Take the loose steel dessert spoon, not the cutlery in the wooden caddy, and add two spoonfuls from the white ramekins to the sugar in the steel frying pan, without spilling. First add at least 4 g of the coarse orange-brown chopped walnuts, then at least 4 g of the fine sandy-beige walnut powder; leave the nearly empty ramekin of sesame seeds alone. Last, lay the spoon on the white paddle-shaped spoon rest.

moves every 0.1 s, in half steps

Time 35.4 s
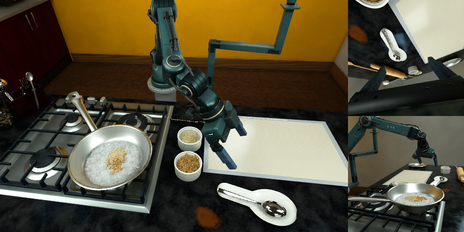C541 R542615347554582481542494591110

hold
hold
hold
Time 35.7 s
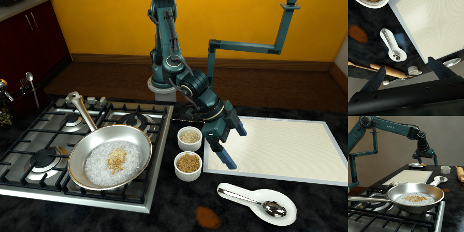C541 R542615347554582481542494591110

done
